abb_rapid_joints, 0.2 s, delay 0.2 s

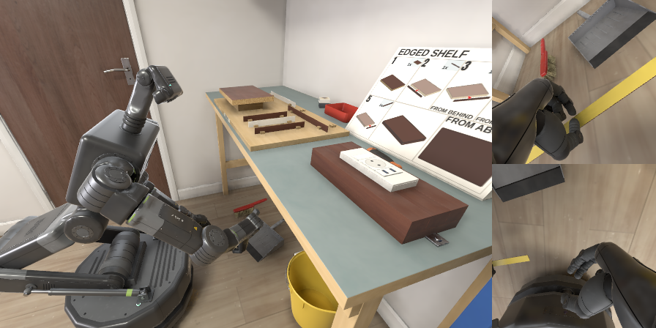R joints 77 10 -84 56 -97 74 -111, 463 13 288, -80 42 -42, 37 -20 -91, 32, tips 15 23 124, 24 71 125, 6 71 125, -10 40 66, -22 39 60. L joints 3 15 -14 73 -62 -23 98, 320 292 109, 5 2 -100, -92 -38 -5, 0, tips 17 -37 106, 19 -58 108, 6 -43 74, -10 -40 66, -21 -39 60. Torso joints 5. Base. Camera 443 -743 1147, 13 86 -49, 98 -17 -3
T_ROB_R: MoveAbsJ [77.2,10.4,-83.5,56.1,-97.5,73.5,-111.2], vmax, fine, tool0;
T_ROB_R: g_MoveTo 32.3;
T_ROB_R: Set_thumb [15.2,23.4,123.8];
T_ROB_R: Set_index [23.6,70.9,125.1];
T_ROB_R: Set_middle [6.0,70.7,125.0];
T_ROB_R: Set_ring [-9.7,40.3,66.2];
T_ROB_R: Set_little [-21.5,39.2,59.8];
T_ROB_L: MoveAbsJ [2.8,14.8,-13.9,73.1,-61.6,-23.0,97.5], vmax, fine, tool0;
T_ROB_L: g_MoveTo 0.0;
T_ROB_L: Set_thumb [17.1,-36.7,106.1];
T_ROB_L: Set_index [18.9,-57.5,107.9];
T_ROB_L: Set_middle [5.9,-43.0,74.1];
T_ROB_L: Set_ring [-9.9,-40.0,65.9];
T_ROB_L: Set_little [-21.3,-39.3,59.9];
Set_torso [5.0];
Set_base [0.0,0.0,0.0];

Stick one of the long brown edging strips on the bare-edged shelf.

T_ROB_R: MoveAbsJ [77.2,10.5,-83.6,56.2,-97.5,73.5,-111.2], vmax, fine, tool0;
T_ROB_R: g_MoveTo 32.5;
T_ROB_R: Set_thumb [15.3,24.0,124.1];
T_ROB_R: Set_middle [6.0,71.2,125.6];
T_ROB_R: Set_ring [-9.8,40.4,65.7];
T_ROB_R: Set_little [-21.2,39.6,59.6];
T_ROB_L: MoveAbsJ [4.4,21.3,-22.9,84.8,-49.0,-25.9,81.3], vmax, fine, tool0;
T_ROB_L: g_MoveTo 0.5;
T_ROB_L: Set_thumb [17.7,-37.1,106.1];
T_ROB_L: Set_middle [5.8,-43.1,74.3];
T_ROB_L: Set_ring [-9.9,-40.3,65.7];
T_ROB_L: Set_little [-21.1,-39.3,60.0];
Set_base [-0.1,0.0,0.0];
